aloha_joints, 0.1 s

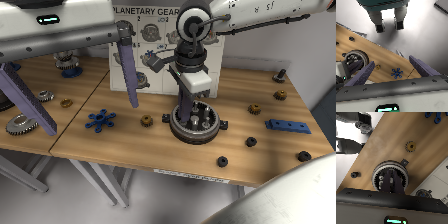R joints -54 132 55 114 -71 75 -28, 412 -227 908, 0 0 -100, 99 -10 0, 9. L joints 124 11 -92 91 123 -94 80, 373 -11 1062, 0 0 -100, 0 100 0, 128. Torso joints 295. Base. Head -27 46. Camera 142 -36 1265, 62 -31 -72, -45 -89 0
[2.162, 0.192, -1.610, 1.587, 2.152, -1.635, 1.403, 1.00, -0.940, 2.310, 0.951, 1.995, -1.240, 1.300, -0.482, 0.07, 0.295, 0.000, 0.000, 0.000, -0.469, 0.807]

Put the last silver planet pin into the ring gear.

[2.162, 0.192, -1.610, 1.587, 2.152, -1.635, 1.403, 1.00, -0.940, 2.310, 0.951, 1.994, -1.240, 1.301, -0.482, 0.18, 0.295, 0.000, 0.000, 0.000, -0.469, 0.807]
